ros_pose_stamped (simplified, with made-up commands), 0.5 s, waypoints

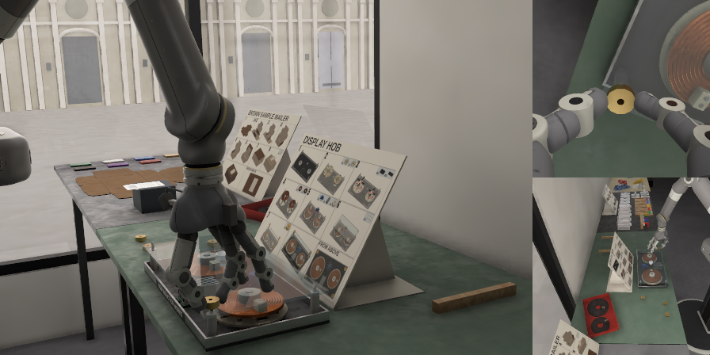R 360 -372 937, 0 0 -100, 96 26 0, 23, tips 0 -24 175, 30 94 176, 0 21 177, -30 94 176. Base. Camera -5 -1200 1292, 49 85 -19, 86 -50 -4
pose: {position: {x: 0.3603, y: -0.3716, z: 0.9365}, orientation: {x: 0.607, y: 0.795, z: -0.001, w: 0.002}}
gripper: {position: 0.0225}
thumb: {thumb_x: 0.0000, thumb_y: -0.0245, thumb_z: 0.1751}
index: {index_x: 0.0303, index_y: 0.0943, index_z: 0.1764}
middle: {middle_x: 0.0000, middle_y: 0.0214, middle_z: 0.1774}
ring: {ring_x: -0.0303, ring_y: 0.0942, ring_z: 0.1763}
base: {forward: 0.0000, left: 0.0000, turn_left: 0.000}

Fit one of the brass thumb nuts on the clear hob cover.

pose: {position: {x: 0.3602, y: -0.3709, z: 0.9364}, orientation: {x: 0.935, y: 0.356, z: -0.001, w: 0.002}}
gripper: {position: 0.0075}
thumb: {thumb_x: 0.0000, thumb_y: -0.0150, thumb_z: 0.1722}
index: {index_x: 0.0303, index_y: 0.0944, index_z: 0.1764}
middle: {middle_x: 0.0000, middle_y: 0.0060, middle_z: 0.1722}
ring: {ring_x: -0.0303, ring_y: 0.0943, ring_z: 0.1763}
